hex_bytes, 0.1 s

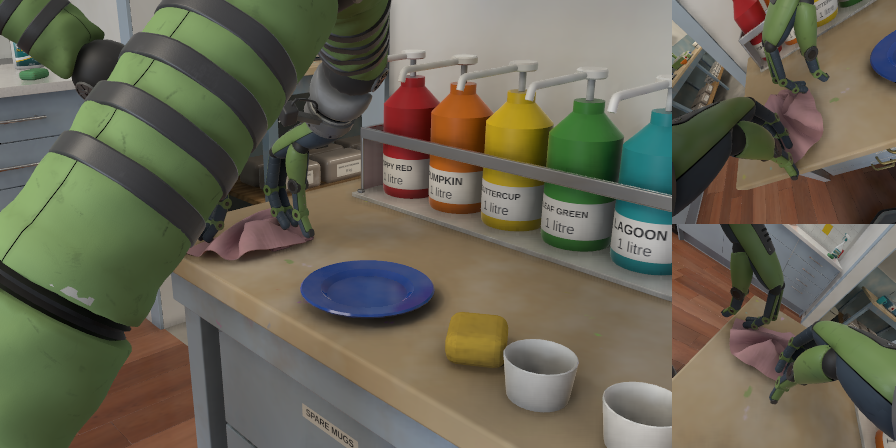R -57 331 944, 0 100 -1, -62 1 79, 27, tips 15 20 147, 23 62 144, 6 62 143. L -204 344 936, -4 100 -4, -67 -6 -74, 27, tips 15 -20 147, 23 -62 143, 6 -63 144. Camera 1234, 0 33 94, 100 1 0

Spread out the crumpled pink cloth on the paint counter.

807810811800800800C448008008008008008008008008007FF7FE81D800800800C3A800800800800800800800800800
